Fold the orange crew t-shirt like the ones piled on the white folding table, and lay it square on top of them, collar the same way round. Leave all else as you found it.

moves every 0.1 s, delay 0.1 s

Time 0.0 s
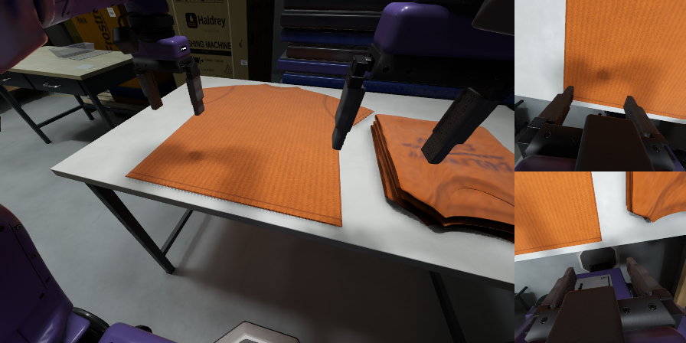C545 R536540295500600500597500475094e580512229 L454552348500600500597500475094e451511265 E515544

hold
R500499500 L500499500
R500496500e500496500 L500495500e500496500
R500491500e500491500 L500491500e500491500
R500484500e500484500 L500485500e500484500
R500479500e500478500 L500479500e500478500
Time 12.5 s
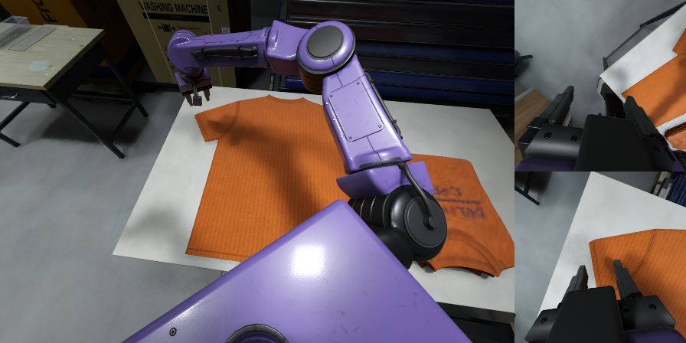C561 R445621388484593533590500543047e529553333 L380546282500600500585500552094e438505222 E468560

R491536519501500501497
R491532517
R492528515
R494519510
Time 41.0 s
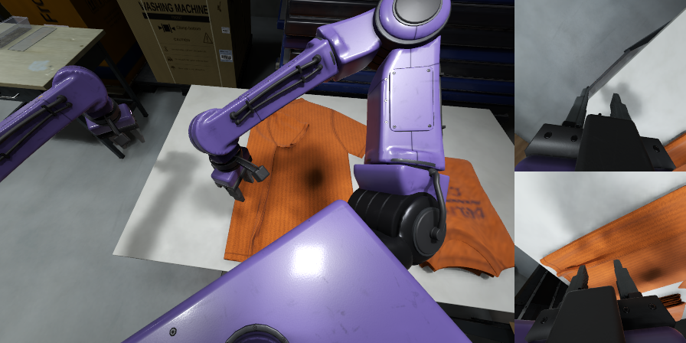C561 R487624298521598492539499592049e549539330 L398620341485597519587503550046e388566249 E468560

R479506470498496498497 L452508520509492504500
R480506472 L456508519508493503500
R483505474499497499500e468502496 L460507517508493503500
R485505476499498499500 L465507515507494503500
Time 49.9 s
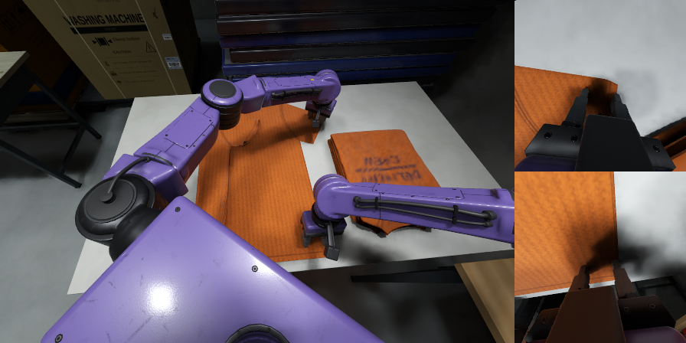C561 R539648271502597474600500508044e600551249 L560647393518592534588500452044e477581336 E534560

hold
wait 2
R499504500500500500495 L499503501499500500496
R497504500500500500490 L497504502499500500490
R496504499 L496504503
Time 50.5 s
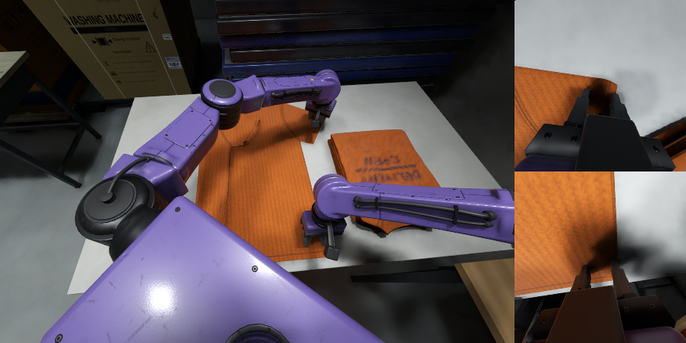C561 R539648271502597475600500508034e600551249 L560647393518593533588500452034e477581336 E534560

R496504499499500500493 L496504503500500500494
R496504499 L495504503
R496504499499500500496 L495504503500500501495
R496504499 L495504504
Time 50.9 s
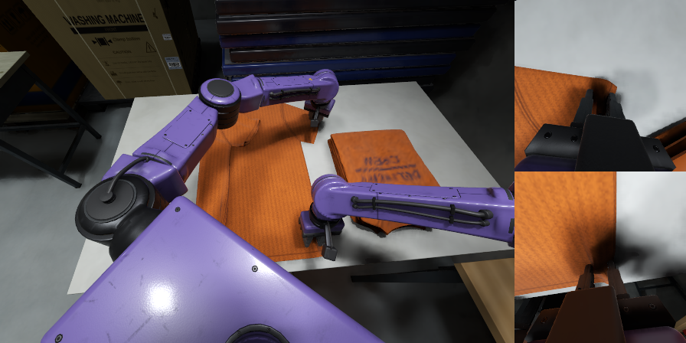C561 R537648271502597475600500508024e599551250 L558647394518592533588500452023e476581337 E534560

R496504499500500500495 L496504504500500501495
R496504499 L496504504
R496504499499500500495 L495504504500500500495
R496504499 L495504504
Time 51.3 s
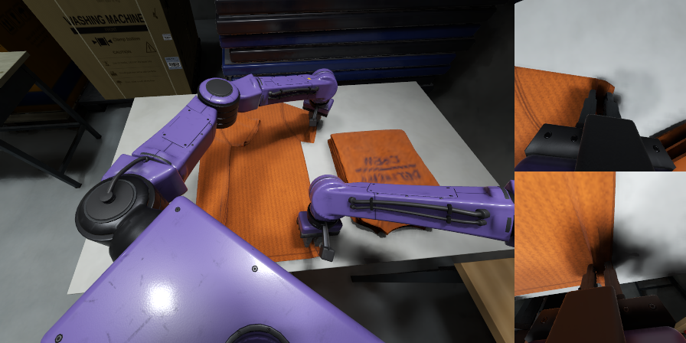C561 R536648271502597475600500508013e598551251 L557647395518592534588500452013e475581337 E534560

R496504500499500500496 L495504503500500500496
R496504500 L496504503
R496504500499500500497 L496504503500500501497
L496504503
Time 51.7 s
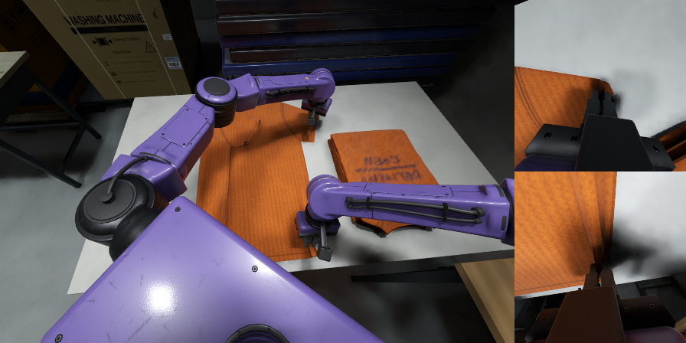C561 R535648271502597475600500508005e597551252 L556647395519592534588500452004e474580338 E534560

R497504499499500500503 L496504503500500501503
L497504503
hold
hold
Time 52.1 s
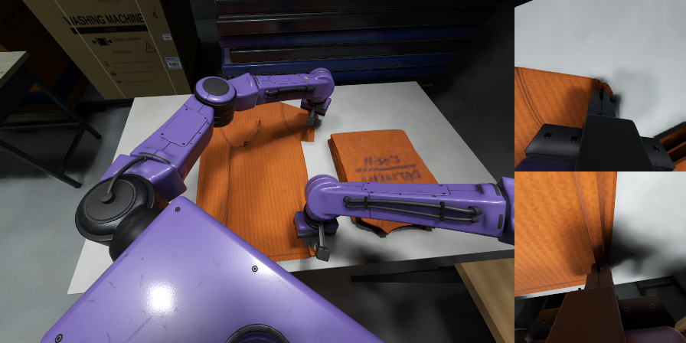C561 R534648271502597475600500508006e596551252 L556647395518592534588500452005e473580338 E534560

R500504500500500500495 L499504502499499500495
hold
hold
L499504501500500501500
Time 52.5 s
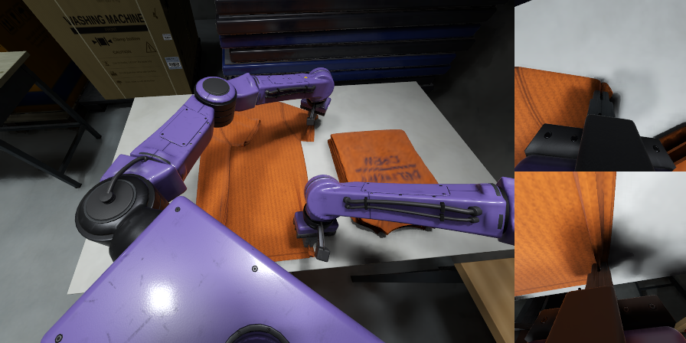C561 R534648271502597475600500508003e596550252 L555647396518593533588500453003e474580338 E534560

hold
hold
R499500499 L498493500501500499500
R498496499 L496482500502500498500
R497493499499500499500 L494471499503499496500e479486508
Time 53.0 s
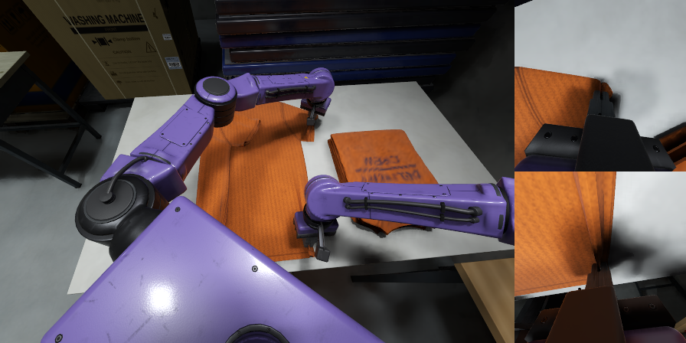C561 R534648270502597475600500508003e596550252 L555646395518592534588500453003e472579338 E534560

R496490499 L492465498503499495500e475485508
R496489499 L488462498503498495500e472485507
R495489499499500498500 L485462498503497495500
R494489499 L481461498503495495500
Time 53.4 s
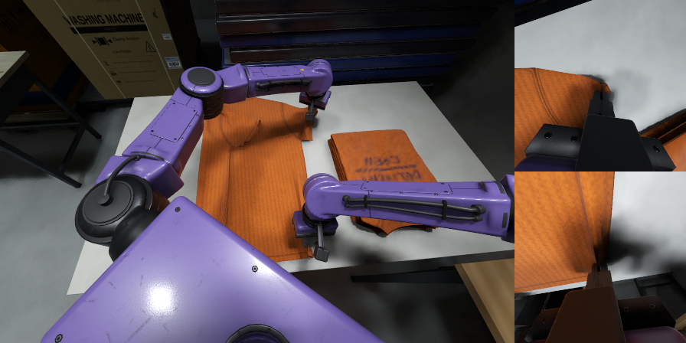C561 R533645270503597474600499508003e595548252 L553637395522590537589498454003e466575340 E534560

R493489500499500498500e493494502 L477461498503494494500
R492488500499500498500e493495502 L472461498502492494500
R491488499499500498500 L469461497502491494500
R490489499498500498500 L466462497501489495500
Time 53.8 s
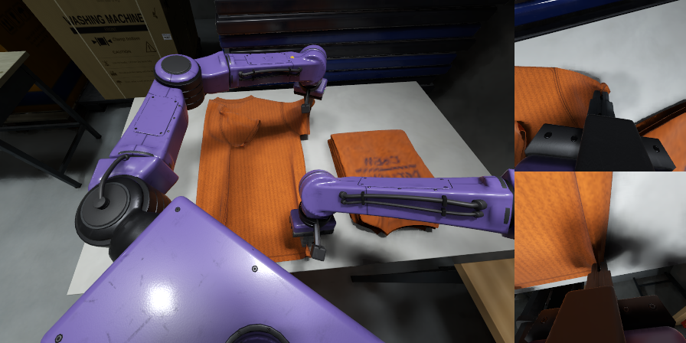C561 R531641270505596473600497508003e592546252 L545623394525587542591493460003e451568341 E534560

R489489499498500498500 L463463497501487495500
R489489499497500498500 L460465497500486495500
R487490498497500497500 L457466497499484495500
R486491498497500497500 L453468497498483495500e461493492
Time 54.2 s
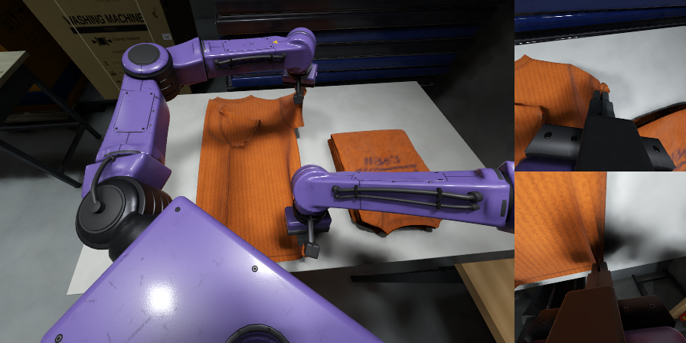C561 R527638270507595471600495508003e588543254 L533611393525585547595488472003e439563340 E534560

R485492499497500497500 L449471496496482495500
R485493499497500498500 L445477495495482495500
R484495499497501498500 L443484495494481495500
R483498498497501498500 L441493495493481495500
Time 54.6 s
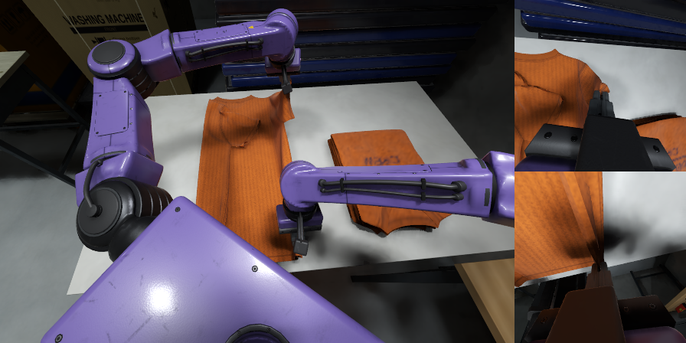C561 R523635269510594468599493508003e584542256 L520603392521585548598482489003e429562337 E534560

R483500498497500497500 L441502495492481494500
R484503498497500497500e482505511 L441511495491482494500
R484505499497500498500 L444518495490482494500
R485507499497501498500 L447524496490483494500
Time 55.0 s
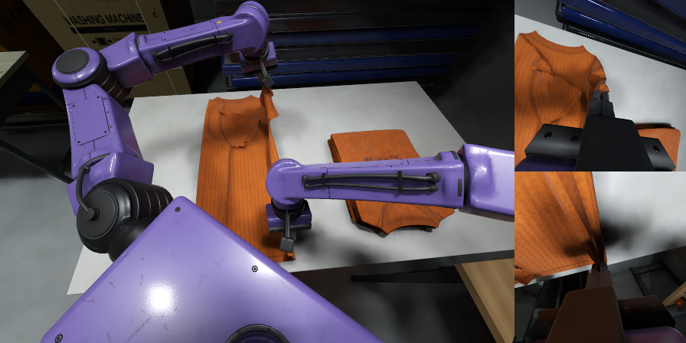C561 R518635269512593465599490508003e578542259 L501602390518587546596475510003e415563332 E534560

R487507499498500498500 L451528496489484494500
R488508499498500498500 L455531497490486493500
R488509499498500498500 L459532496490488493500
R489510499498501498500 L463534496490490493500
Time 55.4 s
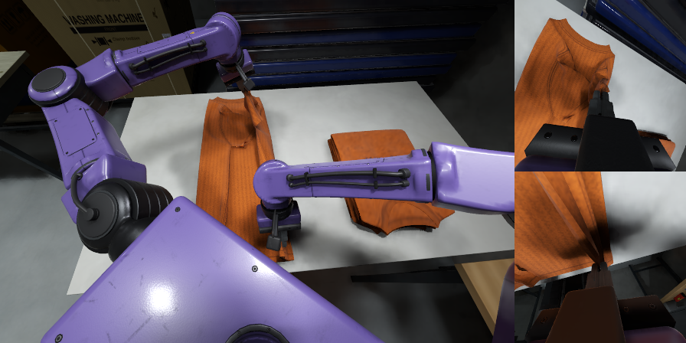C561 R513637269514591462599488508003e572545263 L483611389517591538590470531003e402569323 E534560

R490510499498501498500 L465534497491491493500
R491510499499500498500 L468535498491493493500
R491509499499500498500 L471536498492494493500
R492510499 L475536498493496493500
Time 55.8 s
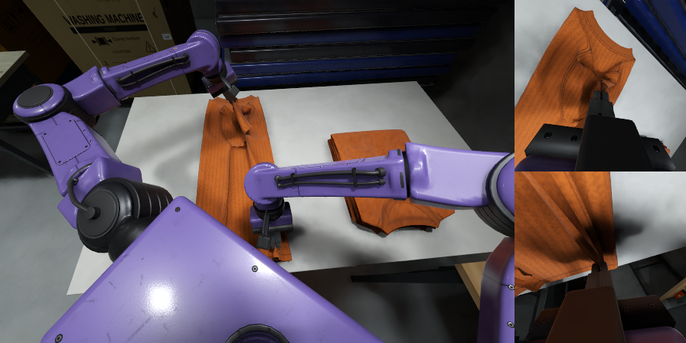C561 R510641268516590460599486508003e567547265 L472622388521593530584467543003e396573317 E534560

R494510499499500498500 L479536497494497493500
R495510499 L483535497495498493500
R497510499500500498500e493507504 L487534498496499494500
R497509499e495508504 L490532498496499495500
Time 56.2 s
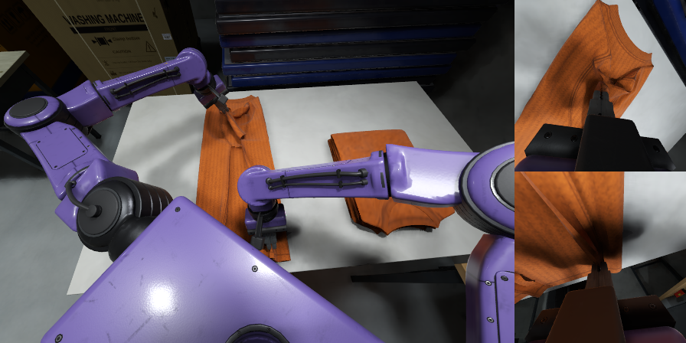C561 R508643268518590459598484508003e564548266 L466632387526593525581464547003e393575314 E534560

R499508500 L494529499497500496500
L496520500498500497500
R500504500
hold
